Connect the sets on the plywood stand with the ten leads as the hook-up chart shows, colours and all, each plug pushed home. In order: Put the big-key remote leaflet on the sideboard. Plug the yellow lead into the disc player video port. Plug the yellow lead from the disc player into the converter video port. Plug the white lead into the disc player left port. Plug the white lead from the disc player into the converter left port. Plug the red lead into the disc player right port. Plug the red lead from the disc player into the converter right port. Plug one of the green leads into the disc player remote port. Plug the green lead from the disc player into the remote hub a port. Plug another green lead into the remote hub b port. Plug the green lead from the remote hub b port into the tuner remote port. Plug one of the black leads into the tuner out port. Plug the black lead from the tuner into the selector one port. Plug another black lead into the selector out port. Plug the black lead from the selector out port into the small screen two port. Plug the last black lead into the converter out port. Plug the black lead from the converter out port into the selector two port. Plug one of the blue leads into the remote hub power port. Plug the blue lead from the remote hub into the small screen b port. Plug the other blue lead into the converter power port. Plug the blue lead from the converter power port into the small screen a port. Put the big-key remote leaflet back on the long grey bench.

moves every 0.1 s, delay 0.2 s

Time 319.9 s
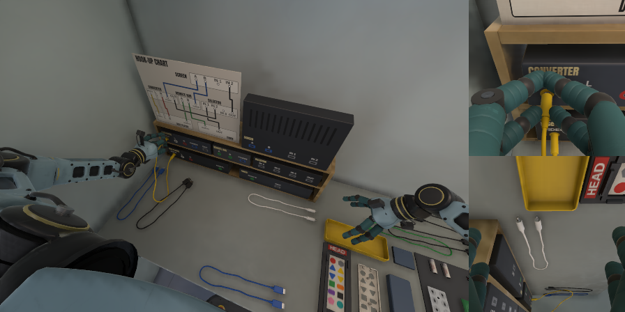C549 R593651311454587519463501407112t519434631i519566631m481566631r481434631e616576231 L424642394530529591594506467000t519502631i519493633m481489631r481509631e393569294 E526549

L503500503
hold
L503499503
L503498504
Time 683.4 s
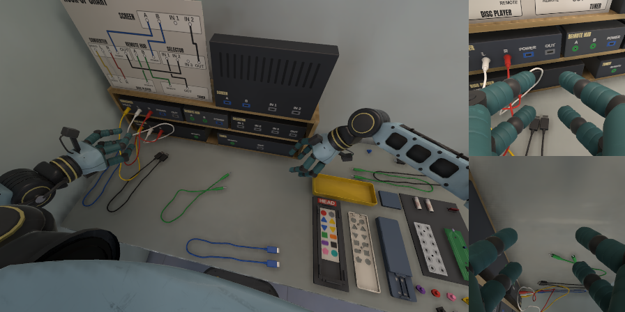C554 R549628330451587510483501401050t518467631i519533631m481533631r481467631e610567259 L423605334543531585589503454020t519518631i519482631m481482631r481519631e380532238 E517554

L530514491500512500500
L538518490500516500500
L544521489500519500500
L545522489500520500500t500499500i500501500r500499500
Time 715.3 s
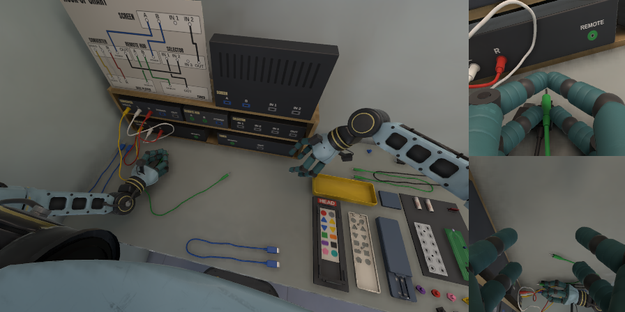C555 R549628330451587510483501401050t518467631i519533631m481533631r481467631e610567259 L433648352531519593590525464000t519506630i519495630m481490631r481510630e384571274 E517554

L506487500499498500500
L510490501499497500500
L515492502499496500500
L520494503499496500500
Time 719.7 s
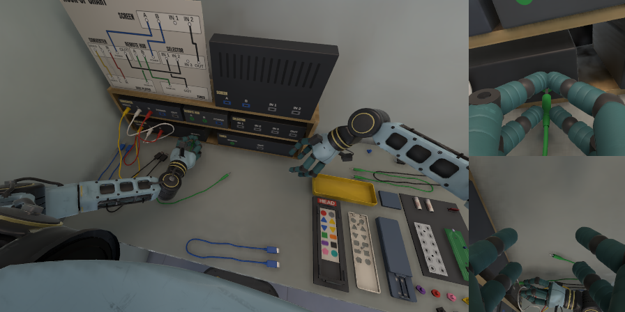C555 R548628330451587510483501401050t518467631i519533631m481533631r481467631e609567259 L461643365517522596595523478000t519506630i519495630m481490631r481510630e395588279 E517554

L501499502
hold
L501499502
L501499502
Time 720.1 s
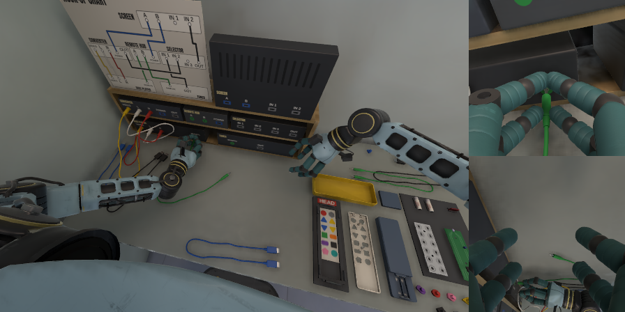C555 R549628330451587510483501401050t518467631i519533631m481533631r481467631e610567259 L461643365517522596595523478000t519506630i519495630m481490631r481510630e395588279 E517554

L501499503
L500499499
hold
hold
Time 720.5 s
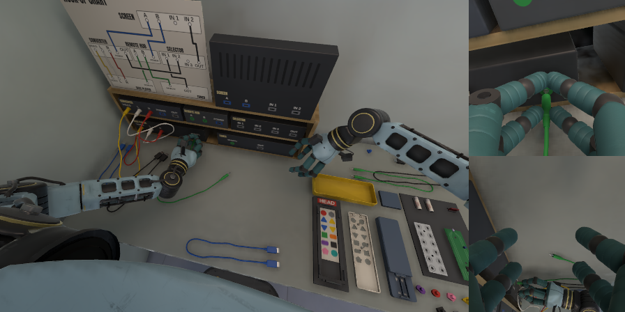C554 R549627330451587510483501401050t518467631i519533631m481533631r481467631e610567259 L461643366517522596595523478000t519506630i519495630m481490631r481510630e396589280 E517554

hold
hold
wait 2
Lt500487493i500520488m500523487r500477488
Lt500483490i500526483m500529482r500472483
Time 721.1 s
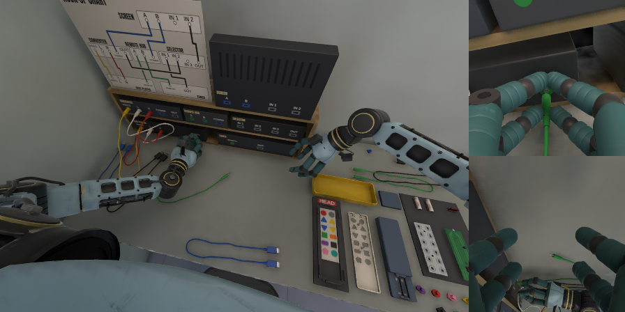C555 R548628330451587510483501401050t518467631i519533631m481533631r481467631e609567259 L461643366517522596595523478000t519505630i519495630m481490631r481510630e396588279 E517554

Lr500471482
Li500526482m500529482
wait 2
L500499500i500526483
L500499501
L501499502
L501500504
hold
L501500503
hold
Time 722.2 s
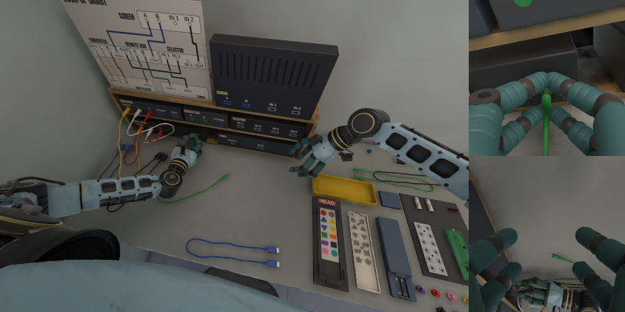C554 R549627330451587510483502401050t518467631i519533631m481533631r481467631e610567260 L461643367517522596595523478000t519505629i519495630m481490630r481509630e396589280 E517554

L501499501
hold
L501498502
hold
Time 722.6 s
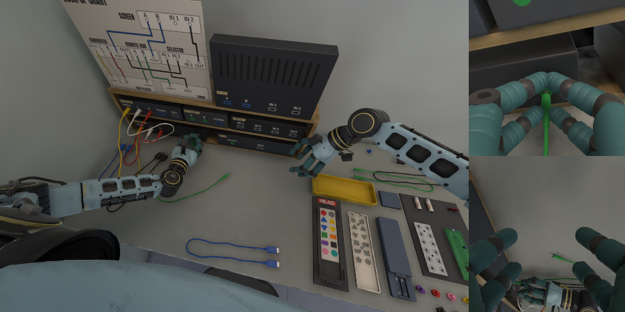C554 R549628330451587510483501401050t518467631i519533631m481533631r481467631e609567259 L461643367517522596595523478000t519505629i519495630m481490630r481509630e396589280 E517554

L501498502
hold
L501499502
hold
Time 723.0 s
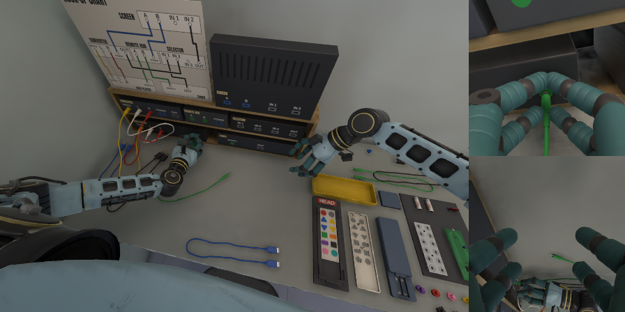C554 R549627330451587510483501401050t518467631i519533631m481533631r481467631e609567260 L461643367517522596595523478000t519505629i519495630m481490630r481509630e396589280 E517554

hold
L500500502
L500499503
L500499503
L500499503
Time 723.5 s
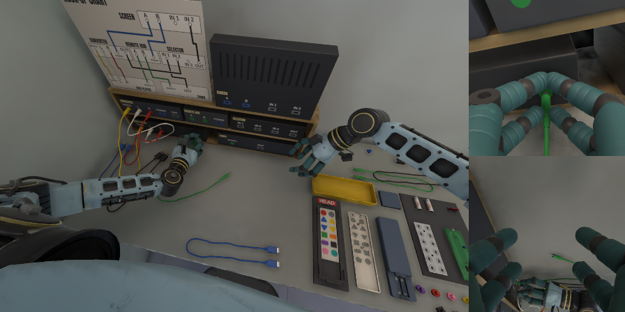C554 R549627330451587510483501401050t518467631i519533631m481533631r481467631e610567260 L462643367516522596595523478000t519505629i519495630m481490630r481509630e396589280 E517554

hold
L500500503
hold
L501500503
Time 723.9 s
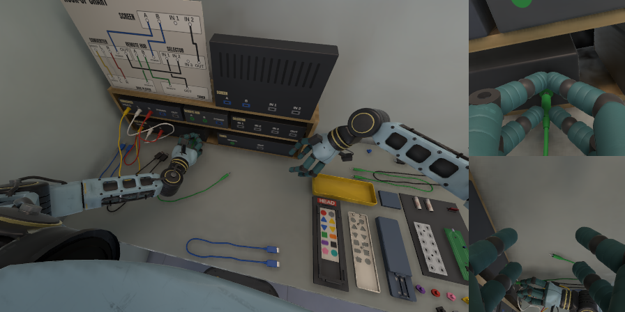C554 R549627331451587510483501401050t518467631i519533631m481533631r481467631e609567260 L461643368517522596595523478000t519505629i519495630m481490630r481509630e396589280 E517554

L501499503
hold
hold
L501498504
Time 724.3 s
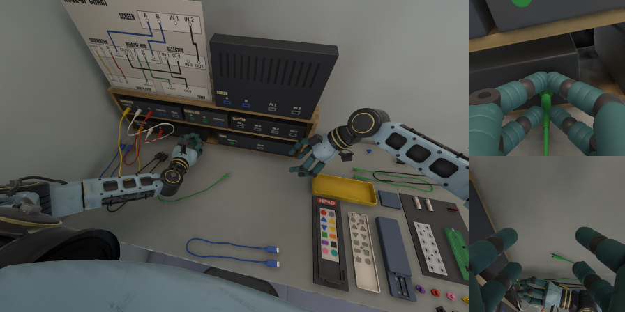C554 R549627331451587510483502401050t518467631i519533631m481533631r481467631e609567260 L461643368517522596595523478000t519505629i519495630m481490630r481509630e397589281 E517554

hold
L500499503
hold
hold
hold
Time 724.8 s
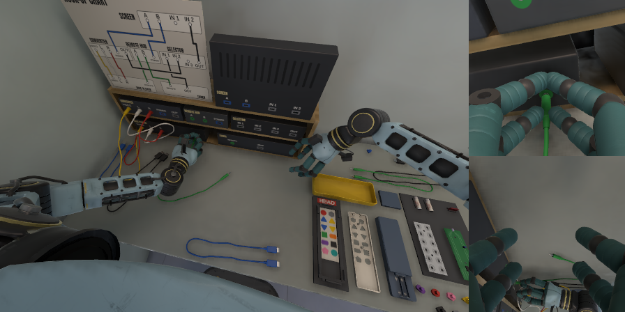C554 R549627331451587510483502401050t518467631i519533631m481533631r481467631e609567260 L462643368517523596595523478000t519505629i519495630m481490630r481509630e397589281 E517554

hold
L500499504
hold
L500500503
hold
L501500503
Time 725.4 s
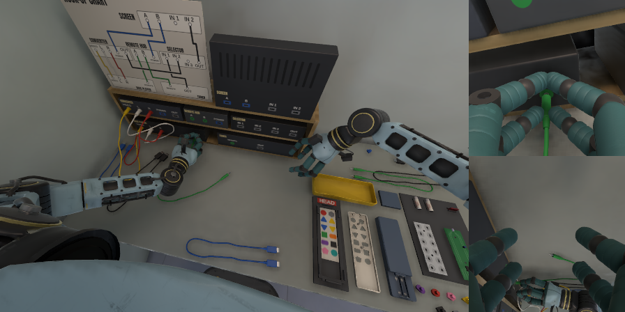C554 R549627331451587510483502401050t518467631i519533631m481533631r481467631e609567260 L461643368517523596595523478000t519505629i519495630m481490630r481509630e396589281 E517554

hold
hold
L501499504
hold
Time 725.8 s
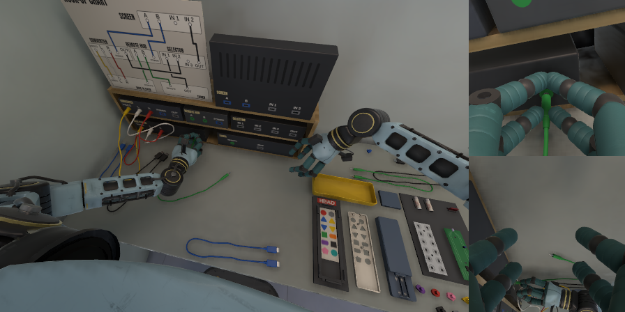C554 R549627331451587510483502401050t518467631i519533631m481533631r481467631e609567260 L461643368517522596595523478000t519505629i519495630m481490630r481509630e397589281 E517554

L501498503
hold
L500499503
hold
L500500504
hold
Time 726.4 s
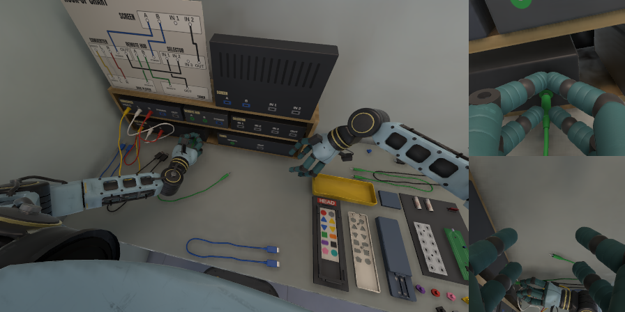C554 R549627331451587510483501401050t518467631i519533631m481533631r481467631e609567260 L462643368517523596595523478000t519505629i519495630m481490630r481509630e397589281 E517554

hold
hold
hold
hold
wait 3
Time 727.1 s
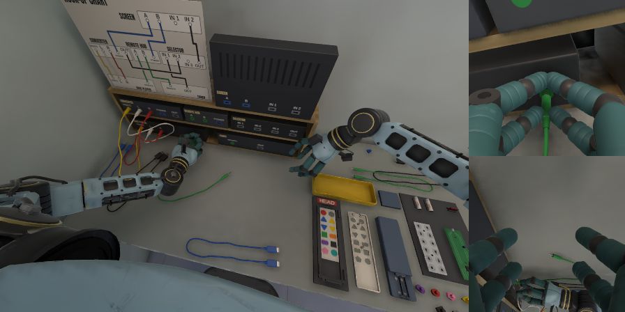C554 R549627331451587510483502401050t518467631i519533631m481533631r481467631e609567260 L461643368517523596595523478000t519505629i519495630m481490630r481509630e397589281 E517554

hold
L501500503
L501499503
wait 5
L500499504
hold
hold
Lt500480487i500531477m500534476r500466477
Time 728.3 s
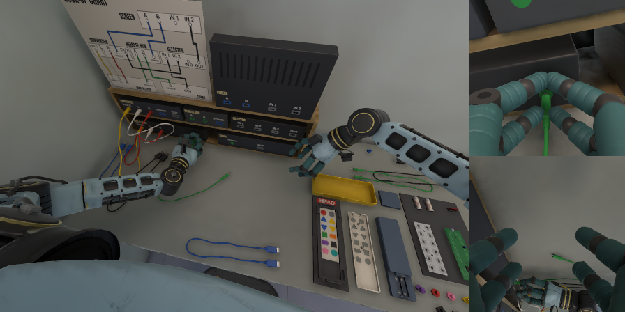C554 R549627331451587510483502401050t518467631i519533631m481533631r481467631e609567260 L462643368517523596595523478000t519505629i519495630m481490630r481509630e397589281 E517554

Lt500479486i500532475m500535475r500465475
hold
Lm500535475
Li500533475
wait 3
L501499505
hold
hold
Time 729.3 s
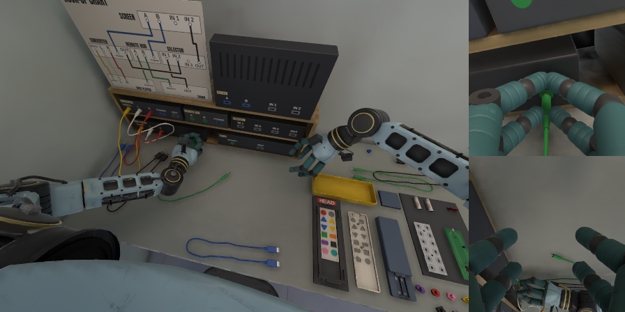C554 R549627331451587510483502401050t518467631i519533631m481533631r481467631e609567260 L461643368517523596595523478000t519505629i519495630m481490630r481509630e397589281 E517554

L500500505
L501500505
hold
L501499505
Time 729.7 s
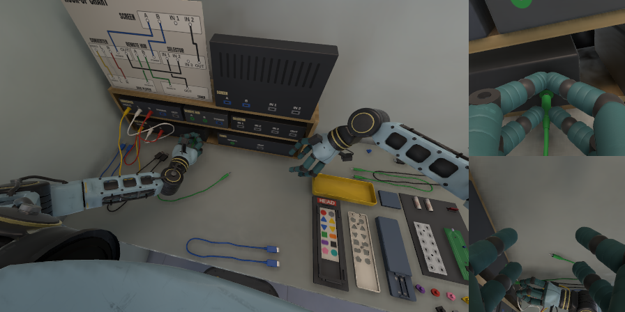C554 R549627331451587510483502401050t518467631i519533631m481533631r481467631e609568260 L462643369517523596595523478000t519505629i519495630m481490630r481509630e397589281 E517554

L501499505
hold
hold
L501499505
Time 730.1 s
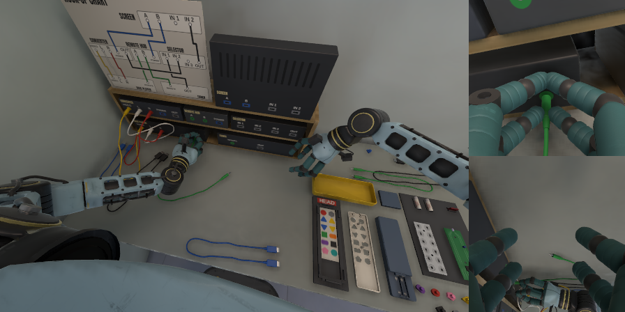C554 R549627331451587510483502401050t518467631i519533631m481533631r481467631e609568260 L462643369517523596595523478000t519505629i519495630m481490630r481509630e397589281 E517554

hold
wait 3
L500500500
L500500501
L500500500
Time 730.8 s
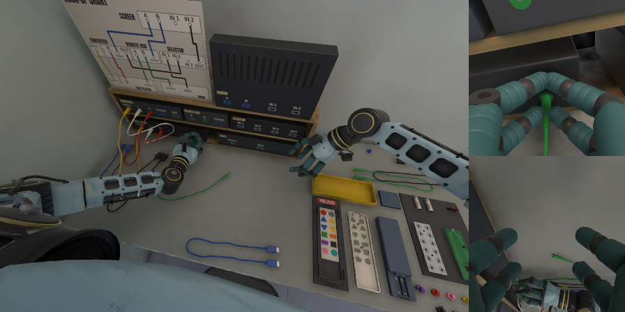C554 R549627331451587510483502401050t518467631i519533631m481533631r481467631e609567260 L462643369517523596595523478000t519505629i519495630m481490630r481509630e397589281 E517554

L500500499
L500500498
L499500498
hold
hold
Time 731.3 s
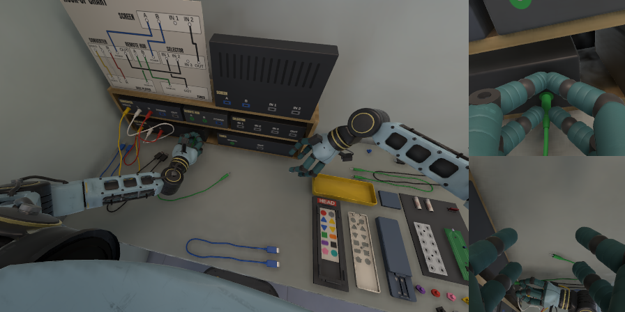C554 R549628330451587510483501401050t518467631i519533631m481533631r481467631e609567259 L462643369516522596595523478000t519505629i519495630m481490630r481509630e397589280 E517554

hold
L500500498
hold
hold
hold
L500500497
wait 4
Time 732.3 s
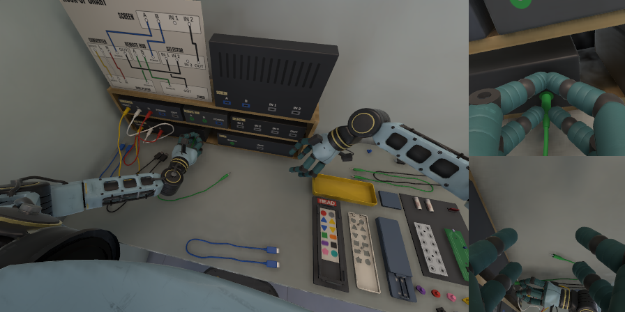C555 R548628330451587510483501401050t518467631i519533631m481533631r481467631e609567259 L461643368517522596595523478000t519505629i519495630m481490630r481509630e397589280 E517554

hold
L500499499500500500500
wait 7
Lt500480487i500532475
Lt500488493i500522485m500525485r500475485
Lt500502499i500503497m500507496r500494496
Lt500511502i500489502m500494501r500507501
Lt500511502i500488502m500493501r500508501
Lm500493501r500508501
Lr500504501
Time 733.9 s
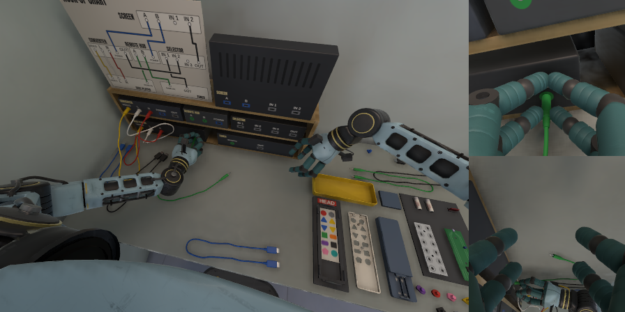C555 R548628330451587510483501401050t518467631i519533631m481533631r481467631e609567259 L461643368517522596595523478004t519511630i519491630m481488631r481512630e397589280 E517554

Lm500498500r500501500
hold
Lm500501500
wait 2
L498498491i500499500m500499500
L496497482t500501500r500501500
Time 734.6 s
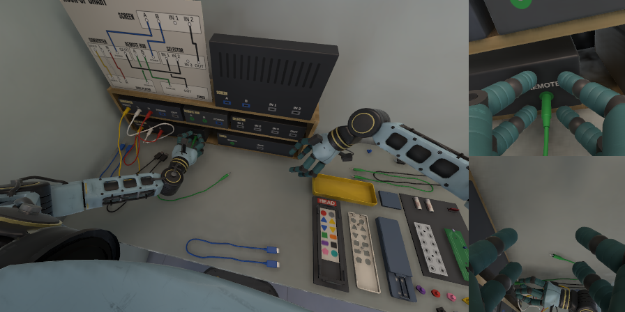C555 R548628330451587510483501401050t518467631i519533631m481533631r481467631e609567259 L461643368517522596595523478017t519517631i519483631m481483631r481517631e397589280 E517554

L494493471i500499500
L495488464
L497483461
L500480463500500499500
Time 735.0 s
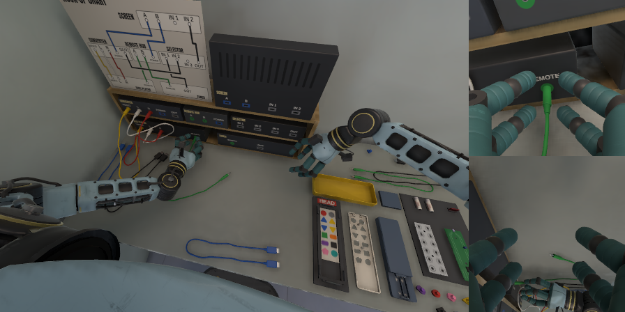C555 R548628330451587510483501401050t518467631i519533631m481533631r481467631e609567259 L460642362517522596595523478019t519518631i519483631m481482631r481518631e394587278 E517554

L505484466498505498500
L509490470497511497500t500499500i500502500m500502500r500499500
L514496472496515496500i500501500m500501500
L518499473495518496500i500502500m500502500
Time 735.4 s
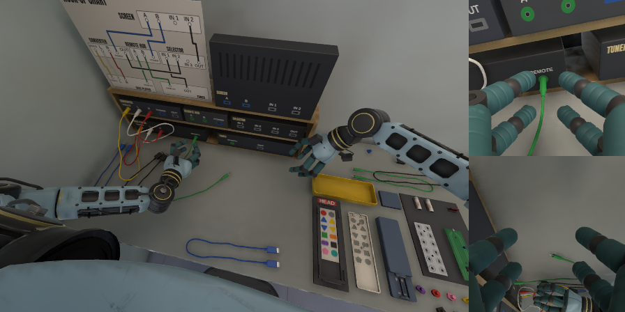C555 R549628330451587510483501401050t518467631i519533631m481533631r481467631e609567259 L461636351519523595594522476019t519518631i519482631m481482631r481518631e389582276 E517554

L522502474494519495500i500499500m500500499
L525505474494519495500i500499500m500499500
L530507474494520495500m500499500
L534509475494520496500i500502500m500501500r500499500
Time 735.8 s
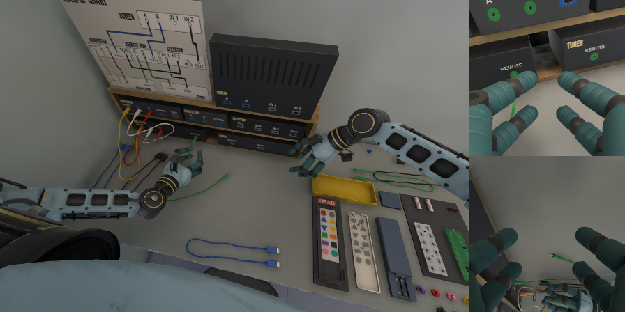C555 R549628330451587510483501401050t518467631i519533631m481533631r481467631e610567259 L467636342538527589589515457017t519517631i519483631m481483631r481517631e386576275 E517554

L539513477494520496500i500501500m500501500
L541517479494519496500
L537517483495517496500
L531514486496514497500i500499500
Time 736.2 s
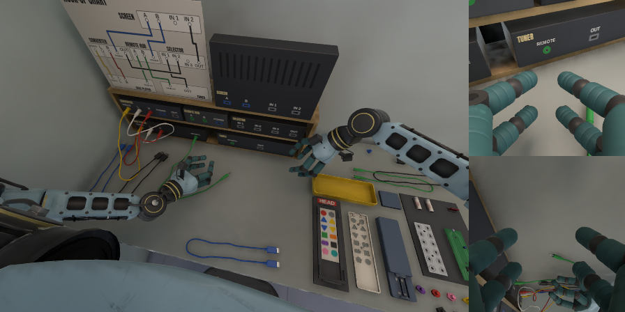C555 R549628330451587510483501401050t518467631i519533631m481533631r481467631e610567259 L478640334557529577579508439017t519517631i519484631m481484631r481516631e386577275 E517554

L520509491497509498500
hold
L504502497
hold
